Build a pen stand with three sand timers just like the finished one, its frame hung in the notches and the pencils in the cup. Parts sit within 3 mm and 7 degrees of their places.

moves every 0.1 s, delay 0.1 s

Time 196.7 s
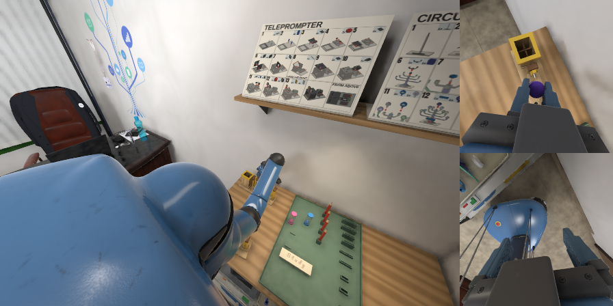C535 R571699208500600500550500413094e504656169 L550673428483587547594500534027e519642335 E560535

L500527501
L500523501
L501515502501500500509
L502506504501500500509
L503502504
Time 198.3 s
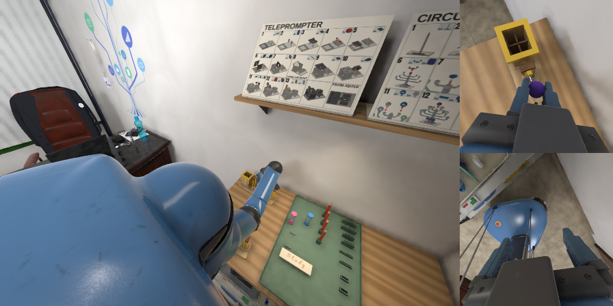C535 R571699208500600500550500413094e504656169 L552686431484587547594499534028e519641336 E560535

L500500500500500500509
hold
hold
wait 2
L500495499
L500488499
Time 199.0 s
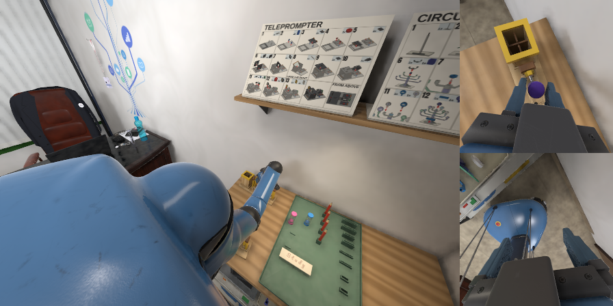C535 R571698208500600500550500413094e504656169 L552686431484587547594499534037e519641336 E560535

L500483500
L500479501
L503480496499499500500
L510482489498499500500
L519485480497499500508
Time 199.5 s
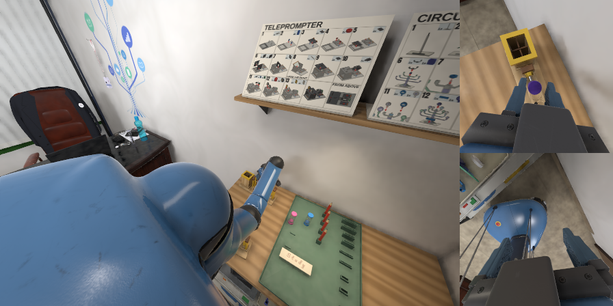C535 R571698208500600500550500413094e504656169 L553676430484587546594499534037e521640336 E560535

L528490472495499499500
L534495466495499498500
L536500464494499498500
L535504464494499498500
L535505465494498498500
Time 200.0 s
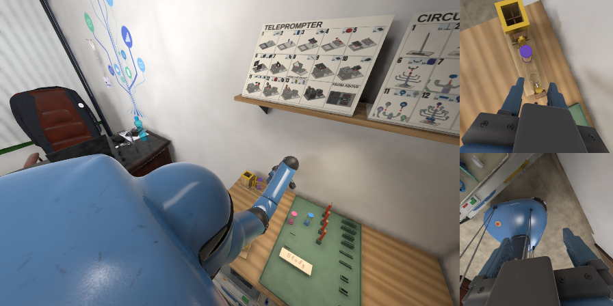C535 R571699208500600500550500413094e504656169 L569673413485591538593500536045e528639331 E560535

L535506464494498498500
L536506464494499497500
L536507464494499497500
L535506464494498498500
L535506464494499498500
